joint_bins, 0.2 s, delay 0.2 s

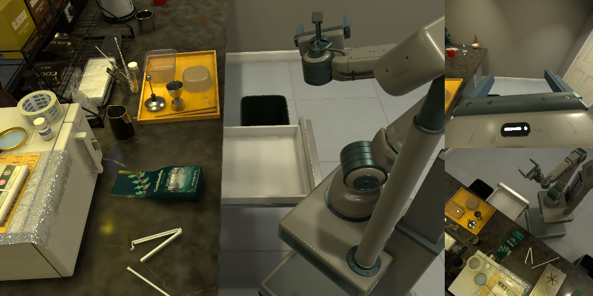R joints -40 -36 -10 138 -92 90 -94, 331 -127 1280, 54 -84 -7, -80 -53 28, 110. Torso joints 455. Camera -188 704 1830, 52 -43 -74, -69 -72 -6

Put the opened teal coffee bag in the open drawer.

125 135 131 127 134 126 135 255 128
